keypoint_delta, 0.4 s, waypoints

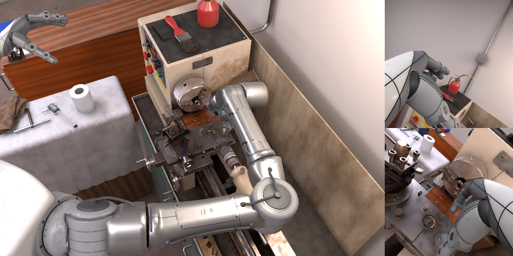R 59 977 760, -3 100 -5, -60 2 80, 26, tips 15 21 122, 17 80 124, 7 47 80, -11 44 71. L -376 610 763, 93 37 3, -9 31 -95, 104, tips 9 10 133, 25 -112 135, 7 -113 135, -11 -113 131. Camera 1252, -3 80 60, 100 3 0

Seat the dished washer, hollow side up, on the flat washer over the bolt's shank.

R469500490499500510516499510t500500500i500500500m500500500 L500500500
